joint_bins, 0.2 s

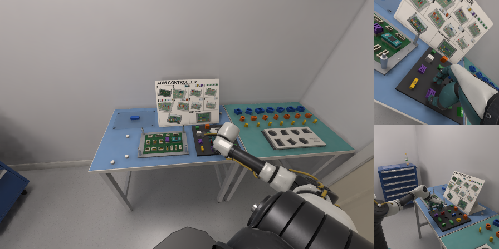R joints -10 52 106 22 -61 50, 419 -495 62, 0 0 -100, 87 -50 0, 38, tips 15 21 124, 23 73 126, 7 73 125, -10 40 66, -21 39 59. Torso joints 321. Base. Head -36 40. Camera 85 -56 687, 59 -45 -68, -59 -81 3

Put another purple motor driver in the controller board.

121 132 126 128 136 132 99 128 128 128 128 128 128 128 128 128 128 128 128 128 128 128 128 128 128 128 128 128
